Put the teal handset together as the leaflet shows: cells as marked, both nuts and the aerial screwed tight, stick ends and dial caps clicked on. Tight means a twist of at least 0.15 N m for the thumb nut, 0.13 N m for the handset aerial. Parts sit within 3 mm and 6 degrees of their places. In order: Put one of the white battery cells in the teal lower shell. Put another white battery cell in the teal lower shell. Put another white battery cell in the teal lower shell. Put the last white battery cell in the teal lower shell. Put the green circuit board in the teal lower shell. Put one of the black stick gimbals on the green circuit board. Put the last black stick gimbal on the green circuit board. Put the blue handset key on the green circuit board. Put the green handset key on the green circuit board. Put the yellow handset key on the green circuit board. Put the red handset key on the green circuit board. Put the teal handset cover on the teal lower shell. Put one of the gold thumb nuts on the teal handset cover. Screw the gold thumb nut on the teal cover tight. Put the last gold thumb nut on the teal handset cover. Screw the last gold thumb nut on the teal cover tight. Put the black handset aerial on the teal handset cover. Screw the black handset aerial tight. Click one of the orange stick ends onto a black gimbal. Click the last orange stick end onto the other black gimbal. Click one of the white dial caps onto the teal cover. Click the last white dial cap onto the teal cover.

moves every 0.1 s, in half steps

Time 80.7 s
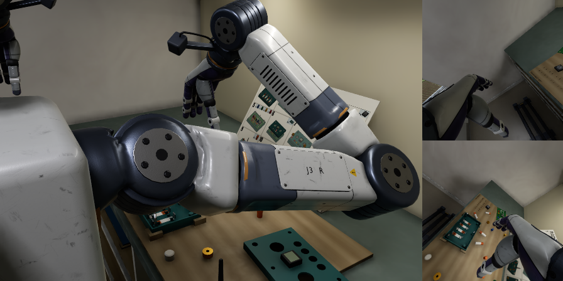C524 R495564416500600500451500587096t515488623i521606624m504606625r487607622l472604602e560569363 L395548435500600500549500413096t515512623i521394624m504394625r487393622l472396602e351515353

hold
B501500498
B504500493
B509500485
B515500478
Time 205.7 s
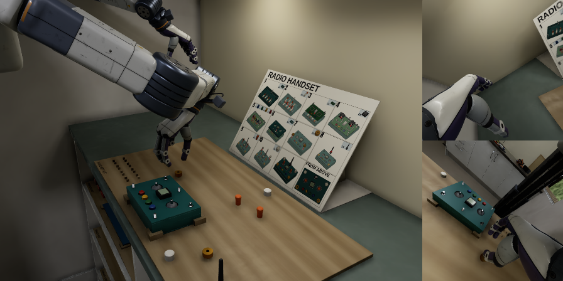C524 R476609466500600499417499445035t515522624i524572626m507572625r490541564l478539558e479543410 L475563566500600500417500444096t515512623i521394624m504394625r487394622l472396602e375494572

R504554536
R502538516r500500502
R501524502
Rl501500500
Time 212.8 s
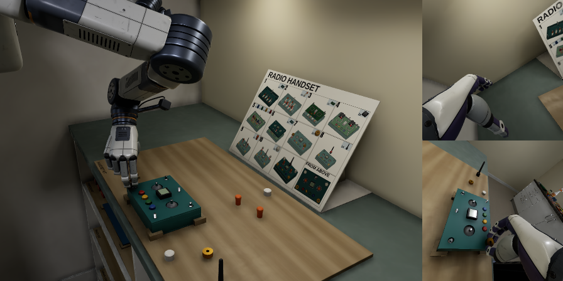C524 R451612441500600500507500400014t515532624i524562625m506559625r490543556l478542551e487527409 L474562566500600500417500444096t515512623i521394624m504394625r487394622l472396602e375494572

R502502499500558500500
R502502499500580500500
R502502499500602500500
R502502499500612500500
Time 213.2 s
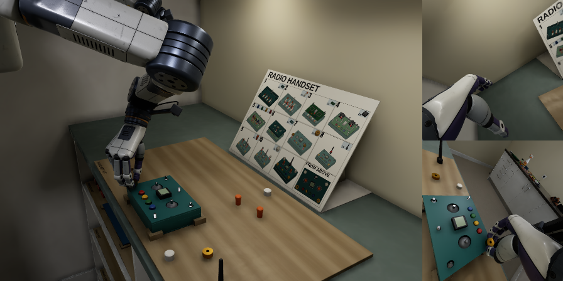C524 R451612441500600500460500408014t514532624i524562625m506559625r490543556l478542551e487529400 L474562566500600500417500444096t515512623i521394624m504394625r487394622l472396602e375494572

R502502499500618500500e494500412
R502502499502618499500
R500502500502620499500
R499502498502618499500e477490396
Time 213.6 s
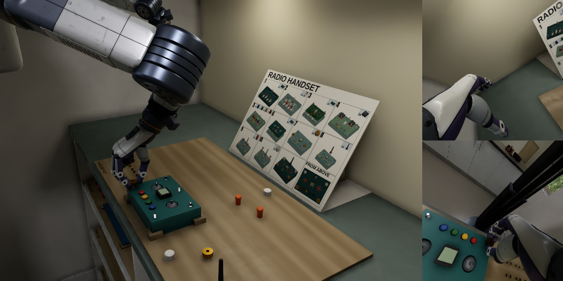C524 R451612441501600500404501471014t514532624i524562625m506559625r490543556l478542551e485529383 L474562566500600500417500444096t515512623i521394624m504394625r487394622l472396602e375494572

R501502498501620502500
R499502498502620501500
R499502498502620499500
R499502498502618499500e465472412
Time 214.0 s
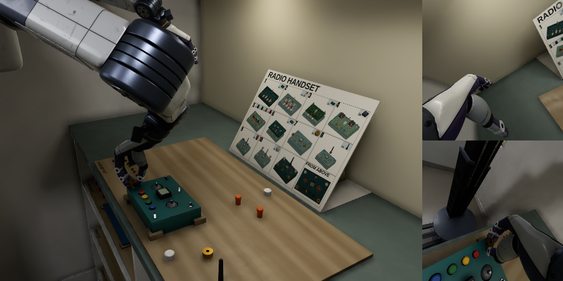C524 R451612441501600499412501547014t514532624i524561625m506559625r490543556l478542551e479526364 L474562566500600500417500444096t515512623i521394624m504394625r487394622l472396602e375494572

R499502498502608499500
R499502498502596499500t503510498i499495499m499494498
R498502499502586499500e459502445
R498502501501582502500e449520446
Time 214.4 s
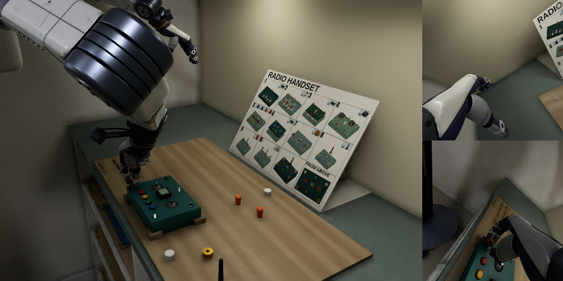C524 R451612441501600499456501590013t515532624i524561625m505558625r490543556l478542551e473522352 L474562566500600500417500444096t515512623i521394624m504394625r487394622l472396602e375494572

R496502499501578502500e440534448
R496502499500576500500
R496502499502578499500
R496502501502582499500
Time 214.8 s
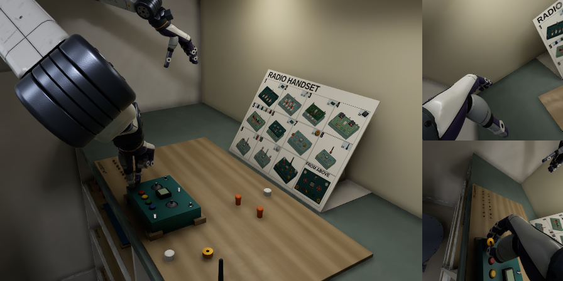C524 R451612441499600500505500600013t514532624i524561625m505558625r490543556l478542551e463528344 L474562566500600500417500444096t515512623i521394624m504394625r487394622l472396602e375494572

R496502501502588499500
R496502501499602498500
R499502502499612498500t504511497m501496498
R499502502499620498500
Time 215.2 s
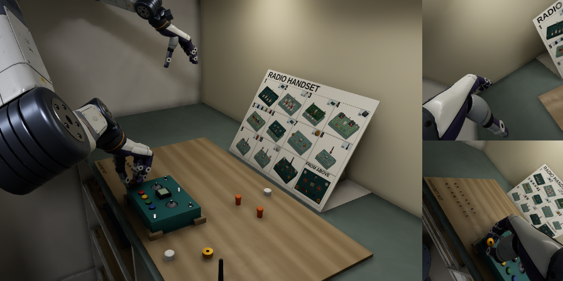C524 R451612441499600500558500582013t514532624i524561625m506558625r490543556l478542551e449542341 L475562565500600500417500444096t515512623i521394624m504394625r487394622l472396602e375494572

R499502502499614498500e395620546
R497502503499598498500
R499502502499570498500
R499502502500538500500
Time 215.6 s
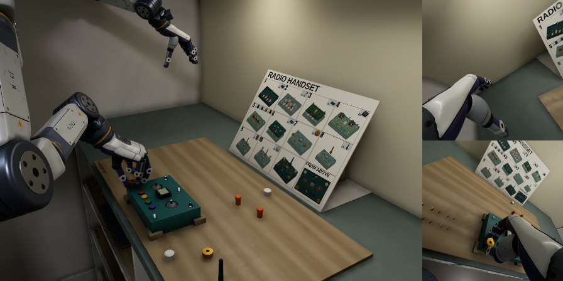C524 R451612441500600500596500528013t515532624i524561625m506559625r490543556l478542551e432560349 L474562566500600500417500444096t515512623i521394624m504394625r487394622l472396602e375494572

hold
hold
R500500500
hold
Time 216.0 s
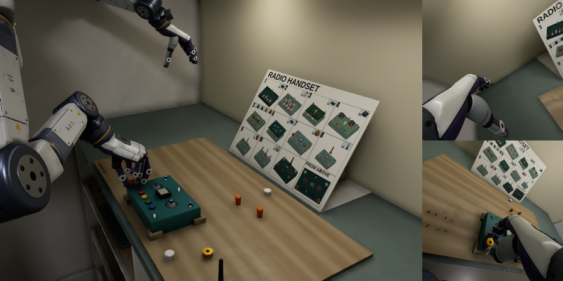C524 R451612441500600501597500525014t515532624i524561625m506559625r490543556l478542551e430562350 L474562566500600500417500444096t515512623i521394624m504394625r487394622l472396602e375494572

hold
hold
hold
R500500500
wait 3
R501502502500496500500t501507498i499497499m500497499
R499504504498492499500t500501500i500499500m500499500
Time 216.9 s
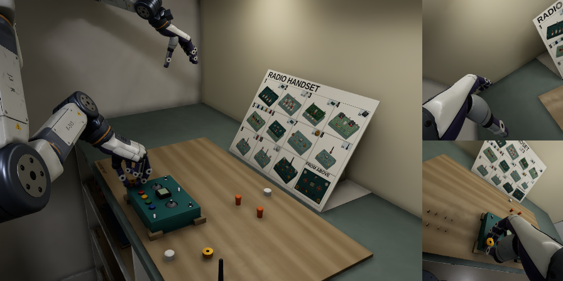C524 R451612441500600500597500526014t516532624i524562625m507559625r490543556l478542551e430562350 L474562566500600500417500444096t515512623i521394624m504394625r487394622l472396602e375494572

R499504504498484499500t500498500i500502500m500502500
R499502504498476501500t500496500i500504500m500504500
R499502502500454500500i500504500m500504500
R501500502500430500500i500502500
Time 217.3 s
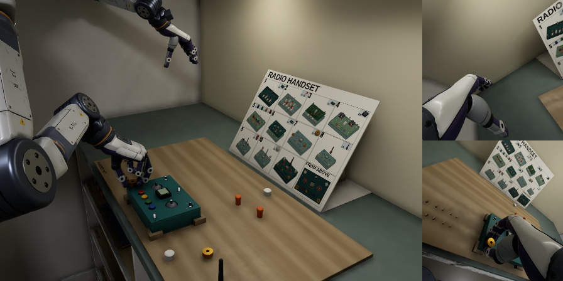C524 R451612442500600499591500541021t515528624i524565625m506563625r490543556l478542551e434558348 L474562566500600500417500444096t515512623i521394624m504394625r487394622l472396602e375494572

R500500500500402500500
R499498498501388502500m500502500r500500503l500499503
R501500498501384502500t500501500r500499504
R501500498501390504500r500499503l501498506
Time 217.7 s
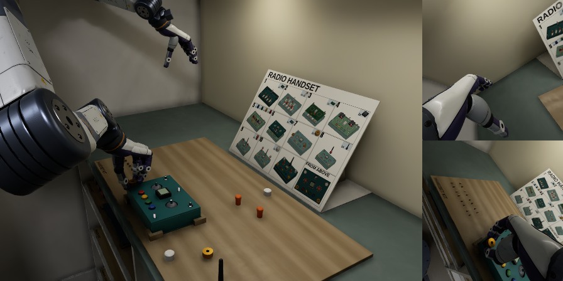C524 R451612441501600498545501589023t515527624i524566626m506565625r490542559l478541553e451540341 L474562565500600500417500444096t515512623i521394624m504394625r487394622l472396602e375494572

R502498499501400502500r500497504
R504496501502412501500r500498504l500500503
R504498501502420501500l500500502
R504498501501422502500r500500502l500500502e559462539
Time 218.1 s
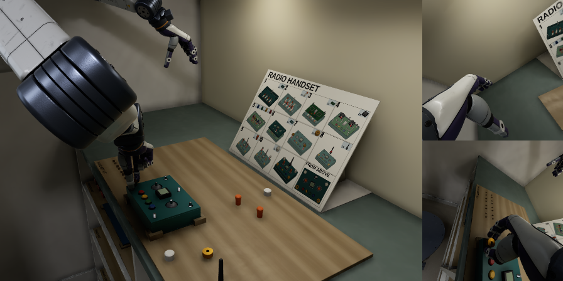C524 R451612441501600499486501599022t515528624i524566626m506565625r490540563l478540557e464528345 L474562566500600500417500444096t515512623i521394624m504394625r487394622l472396602e375494572

R502500499501422502500r500500502
R502500501501420502500
R501500502501414502500r500501502
R499498502500398500500l501499501
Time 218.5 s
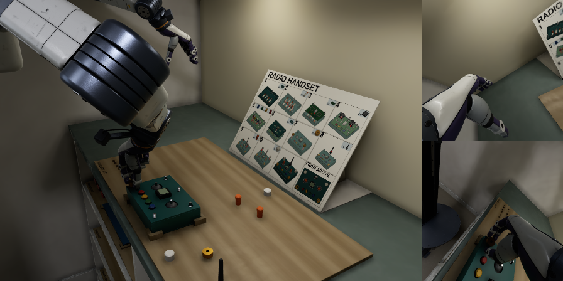C524 R451612441501600499438501579022t515528624i524566626m506565625r490540565l478540559e472525353 L475562566500600500417500444096t515512623i521394624m504394625r487394622l472396602e375494572

R498498501498384501500
R499498502499376502500e542528596
R501500502499374502500
R501500502498370501500
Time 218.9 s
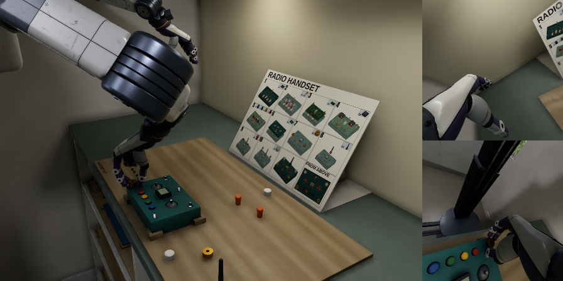C524 R451612441500600500401500513022t515528624i524566626m506565625r490540566l479539560e479530369 L475562566500600500417500444096t515512623i521394624m504394625r487394622l472396602e375494572

R500500500498372499500e532516612
R500500500498372499500
R500500500498374499500e523500610
R500500500498372499500
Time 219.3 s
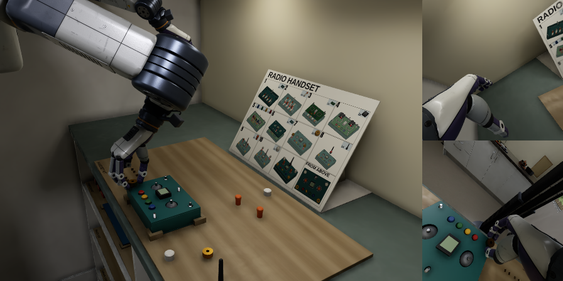C524 R451612441500600500424500436022t515528624i524566626m506565625r490540566l479539560e484533389 L474562566500600500417500444096t515512623i521394624m504394625r487394622l472396602e375494572

R502500499498372499500e513488598
R502500499498372499500
R502500501499372498500
R501500502499372498500
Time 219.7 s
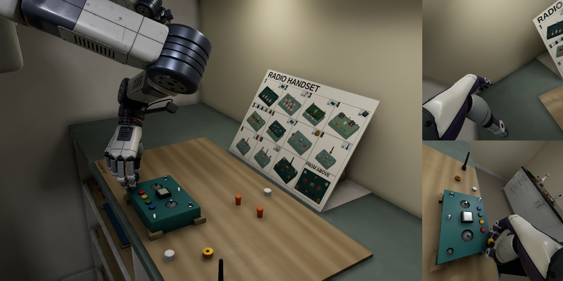C524 R451612441500600500496500400022t515528624i524566626m506565625r490540566l479539560e486531405 L475562566500600500417500444096t515512623i521394624m504394625r487394622l472396602e375494572

R501500502499380498500
R498500501499402498500
R500500500500430500500
R500500500500462500500
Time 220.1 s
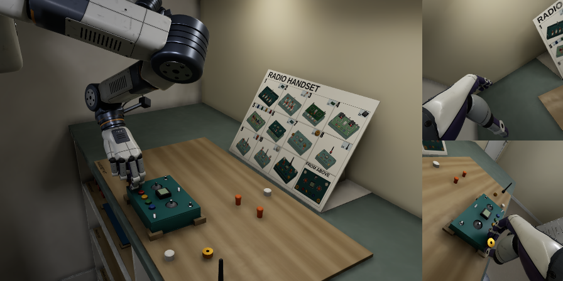C524 R451612441500600500559500419022t515528624i524566626m506565625r490540566l479539560e486528413 L474562566500600500417500444096t515512623i521394624m504394625r487394622l472396602e375494572

hold
hold
hold
R500500500500504500500t500505500i500494500m500495500
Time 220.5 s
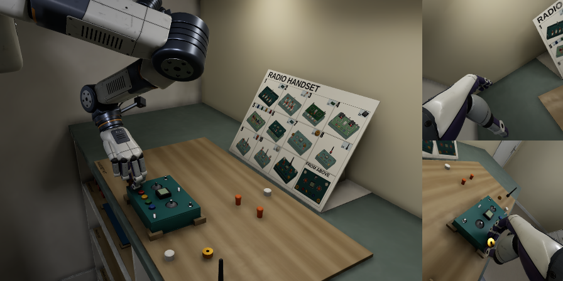C524 R451612441500600500564500423022t515528624i524566626m506565625r490540566l479539560e486527414 L474562566500600500417500444096t515512623i521394624m504394625r487394622l472396602e375494572

R500498500500510500500
R500498500500522500500t499500500i500494500m500495500
R500500500500538500500i500496500m500499500
R500500500502564499500t500507498i499498499m500498499r500500499l500500499
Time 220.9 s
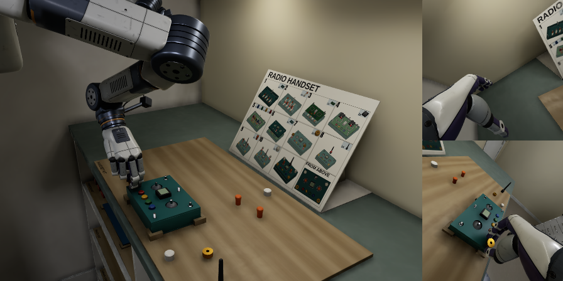C524 R451612441500600499549499413017t515529625i524560626m507561626r490540566l479539560e486528413 L475562566500600500417500444096t515512623i521394624m504394625r487394622l472396602e375494572

R500500500502588499500t502512497i499497498m500496498r500500497l500500498
R500500500500606500500t502513497i499497498m499495498l500500497
R500500500500616500500t502510498r500500497l501500497e499512444
R500500500500620500500i499496499r500500497
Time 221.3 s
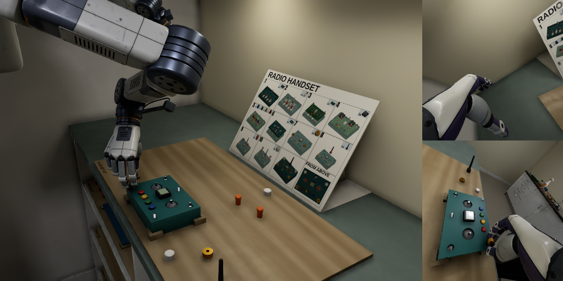C524 R451612441501600500482500402014t515532624i524560625m506562625r491540563l479539557e486531404 L474562566500600500417500444096t515512623i521394624m504394625r487394622l472396602e375494572

R500500500502620499500t502511497i499495499m500494497l501501497
R499500498502618501500i499494498m500493497r500500497
R499500498502618501500l500500498
R500500500500618500500t501511497r499500497l500500498e486494406
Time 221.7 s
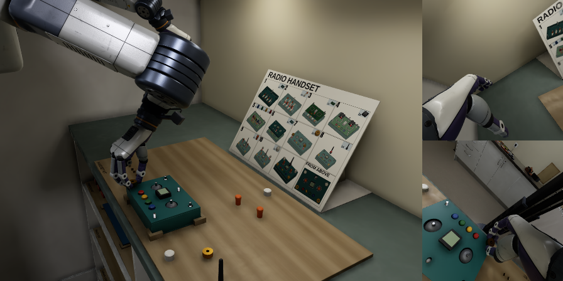C524 R451612441500600500418500443014t515532624i524560625m506561625r491540560l479539554e484532389 L475562566500600500417500444096t515512623i521394624m504394625r487394622l472396602e375494572

R500500500500618500500l500500498
R500498500502618499500
R500500500502620499500r500501498l500501499e473478396
R500500500502620499500
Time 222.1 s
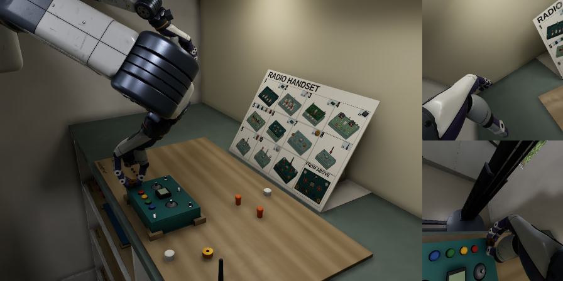C524 R451612441501600499402501518013t515532624i524560625m506561625r490541557l479540552e480530371 L475562566500600500417500444096t515512623i521394624m504394625r487394622l472396602e375494572

R500500500502618499500
R502498499502610499500t502511497r500502499l500501499
R502500499502602499500
R500500500502592499500
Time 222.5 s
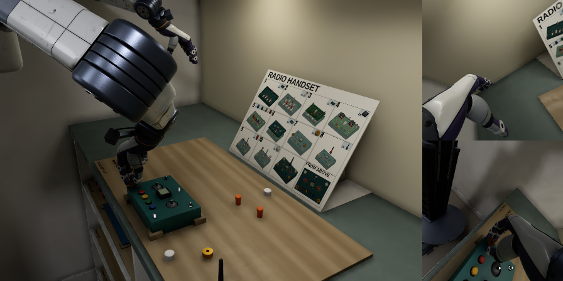C524 R451612441500600499437501578013t515532624i524560625m506561625r490542556l478541551e474525355 L474562566500600500417500444096t515512623i521394624m504394625r487394622l472396602e375494572

R498500501502584499500e460498447
R498500501502578499500e448520450
R498500501500576500500e441532452
R498500501500578500500
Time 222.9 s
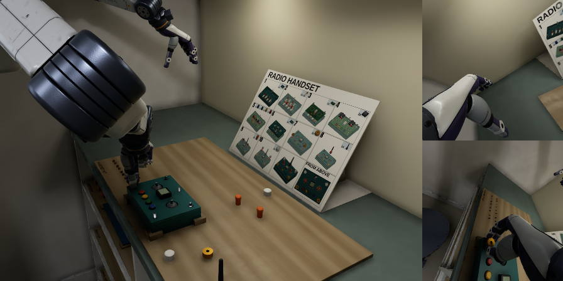C524 R451612441500600499477501597013t515532624i524560625m506561625r490543556l478541551e465527346 L474562566500600500417500444096t515512623i521394624m504394625r487394622l472396602e375494572

R498500501500580500500
R498500501500586500500
R498500501500602500500
R498500501499614498500
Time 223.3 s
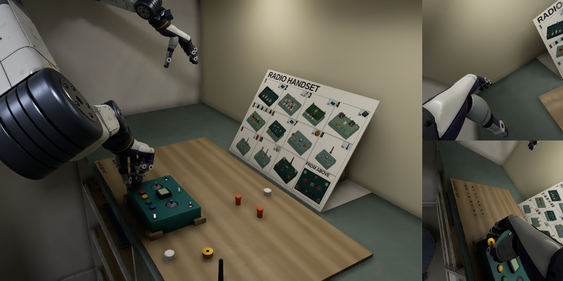C524 R451612441499600499533501595013t514532624i524560625m506561625r490543556l478541551e453537340 L475562566500600500417500444096t515512623i521394624m504394625r487394622l472396602e375494572

R499500502499620498500
R499500502499622498500
R501500502499622498500e370624568
R498500501498612499500
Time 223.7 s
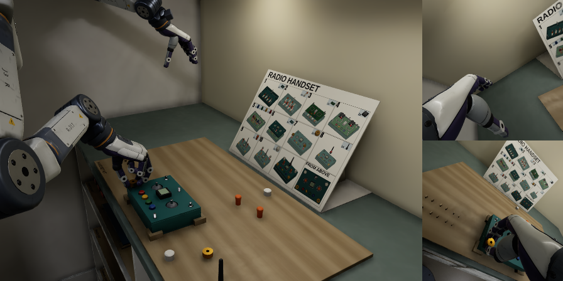C524 R451612441500600501594500535013t515532624i524560625m506561625r490543556l478541551e430558346 L474562566500600500417500444096t515512623i521394624m504394625r487394622l472396602e375494572

R498500501498590501500
R498500501498562501500
R498500501498532501500
hold
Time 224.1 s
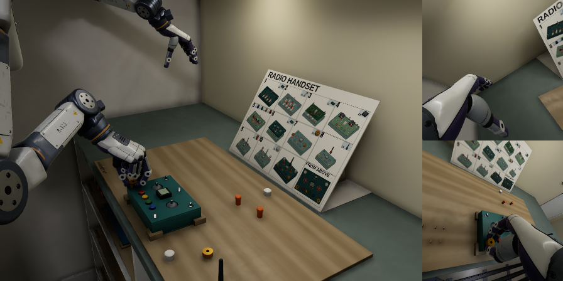C524 R451612441500600500600500500013t515532624i524560625m506561625r490543556l478541551e416570358 L474562566500600500417500444096t515512623i521394624m504394625r487394622l472396602e375494572

Rt503511497
hold
Rt503509498i499496499m500495498
R498500501500496500500t501503499i500498499m500498499
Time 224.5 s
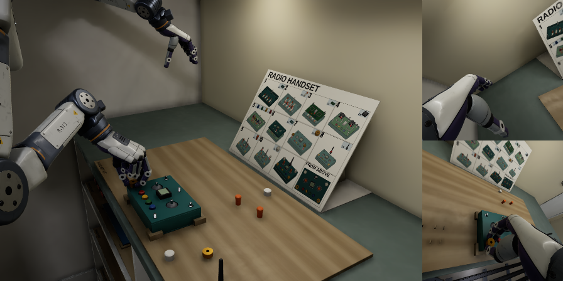C524 R451612441500600500600500499013t515532624i524560625m506561625r490543556l478541551e416570358 L475562566500600500417500444096t515512623i521394624m504394625r487394622l472396602e375494572

R498500501500492500500t500499500i500501500m500501500
R498500501500486500500t500497500i500503500m500503500
R500500500500476500500t500496500i500504500m500503500e529484477
R500500500500456500500
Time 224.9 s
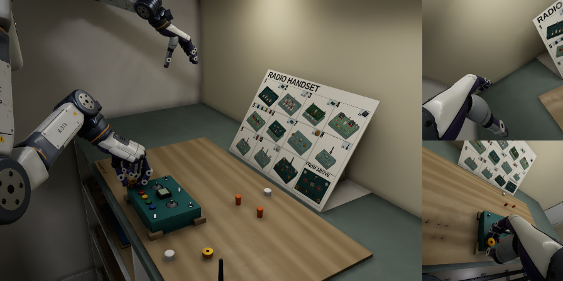C524 R451612441500600500600500508019t515529624i524563625m506564625r490543556l478541551e419568356 L474562566500600500417500444096t515512623i521394624m504394625r487394622l472396602e375494572

R500500500500432500500i500501500m500501500
R500500500500406500500i500501500r500500503l500500502e600410428
R502500499501390502500i499501500r500499504l500499503
R502500499501380502500r500498507l501498506
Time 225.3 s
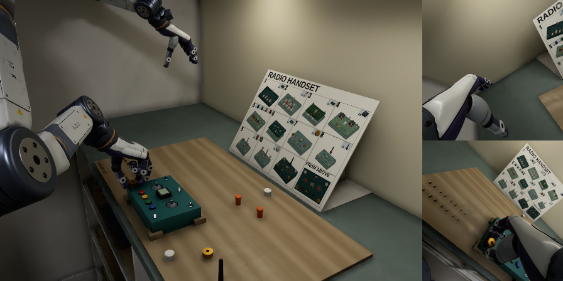C524 R451612441500600499575500567023t515528624i524565625m506565625r490542559l478541553e436554344 L474562566500600500417500444096t515512623i521394624m504394625r487394622l472396602e375494572

R500498500501380502500
R500498500501388502500r500500503l500500503
R502498499501400502500r500500502l500500502
R504498499502408501500r500500502l500500502
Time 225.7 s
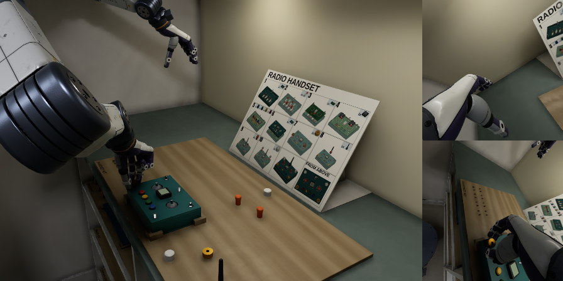C524 R450612441501600498513502599023t515528624i523565625m506565625r490541564l478540558e455535341 L474562566500600500417500444096t515512623i521394624m504394625r487394622l472396602e375494572

R504498499502414501500
R504498499502420501500r500500502
R502500501501420502500
R502500501501418502500e548486545
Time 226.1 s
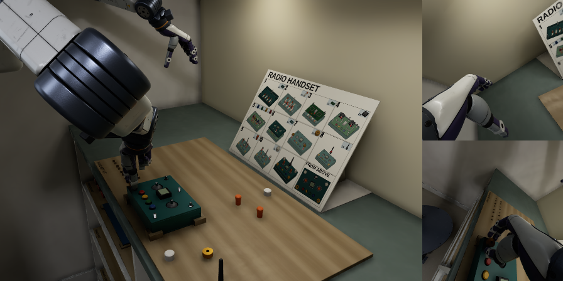C524 R451612441501600499466501594023t515528624i523565625m506565625r490541566l479540559e467527347 L475562566500600500417500444096t515512623i521394624m504394625r487394622l472396602e375494572

R501498504501414502500
R501498504501408502500
R499498502499396502500
R499500502499384502500
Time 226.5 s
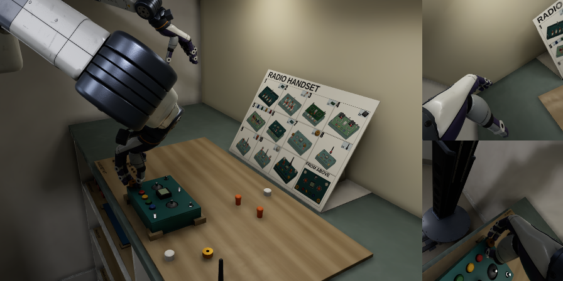C524 R451612441501600500414501551023t515528624i523565625m506565625r490541566l479540559e474529357 L474562566500600500417500444096t515512623i521394624m504394625r487394622l472396602e375494572

R499500502498378501500
R501500502500376500500e538524604
R501500502498378501500
R500498500498378501500
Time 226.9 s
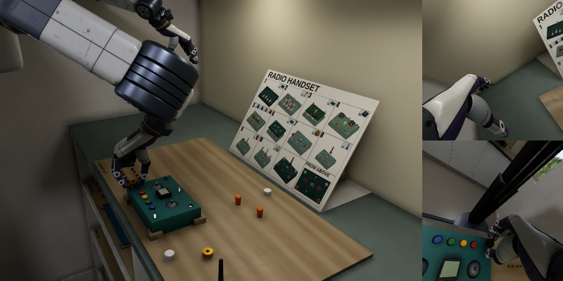C524 R451612441500600501403500474023t515528624i523565625m506565625r490541566l479540559e480534375 L475562566500600500417500444096t515512623i521394624m504394625r487394622l472396602e375494572

R498500501498376499500e524508607
R500500500498376499500
R502500501498378499500e518492599
R502500501498376499500
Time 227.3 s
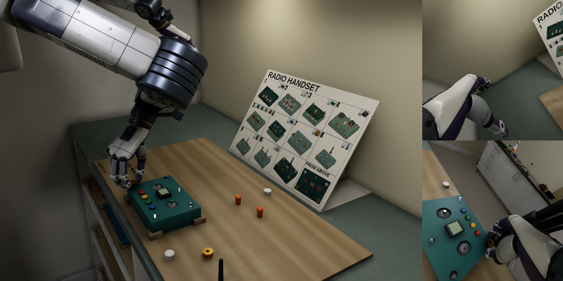C524 R451612441499600500443500418023t515527624i523565625m506565625r490541566l479540559e484534393 L474562566500600500417500444096t515512623i521394624m504394625r487394622l472396602e375494572

R501500502499376498500e511484584
R499500502499376498500e512470586
R500498500499376498500
R502498501499384498500
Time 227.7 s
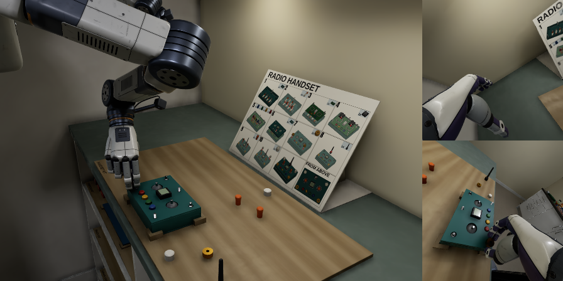C524 R451612441500600500530500405023t515527624i523565625m506565625r490541566l479540559e486530408 L474562566500600500417500444096t515512623i521394624m504394625r487394622l472396602e375494572

R500500500500408500500
R500500500500436500500
R500500500500466500500
hold
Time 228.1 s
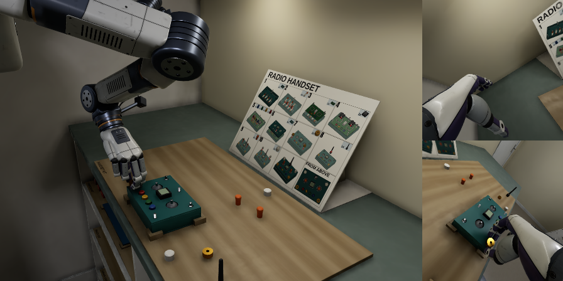C524 R451612441500600500564500423023t515527624i523565625m506565625r490541566l479540559e487527414 L474562566500600500417500444096t515512623i521394624m504394625r487394622l472396602e375494572

hold
R500500500499504498500t500504500i500497500m501496500
R500500500499510498500t500506500i500496500m501495500
R500500500500522500500i500496500m500495500
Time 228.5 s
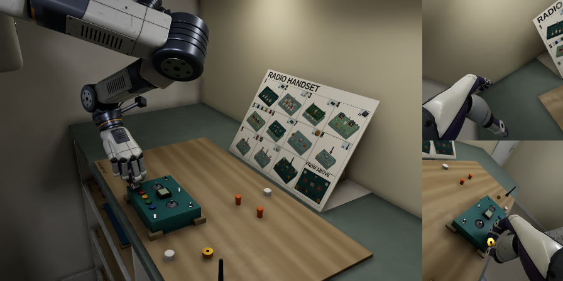C524 R451612441501600500561499421017t515531625i524563625m507562626r490541566l479540559e486527414 L474562566500600500417500444096t515512623i521394624m504394625r487394622l472396602e375494572

R500500500500538500500i500496500m500499500
R500502500500566500500t500503499i500499500m500498499
R500502500500590500500t502508498i499498499m500496498r500500498l500500499
R500500500500606500500t503512496i499496498m499494497r500500497l501500497
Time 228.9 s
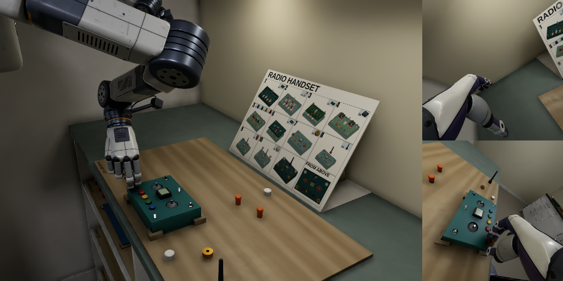C524 R451612441501600500528499404015t514532624i524562625m507561625r490541566l478540559e486530410 L474562566500600500417500444096t515512623i521394624m504394625r487394622l472396602e375494572

R502500499500614500500i499495498e501510444
R501500498500618500500t503512497i499494498r500500497
R502500499502620499500t502511497r500500497l500500498
R499500498502620499500l500500498
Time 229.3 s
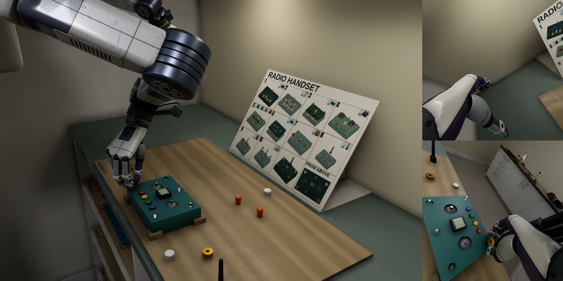C524 R451612441501600499446500416014t514533624i523562625m506560625r490541562l479540555e486532398 L475562566500600500417500444096t515512623i521394624m504394625r487394622l472396602e375494572

R499500498502620499500m500495499r500500497l500500498
R499498498502618499500l500501498e488490406
R499498498502618501500r499500497l500501498
R499500498502618501500
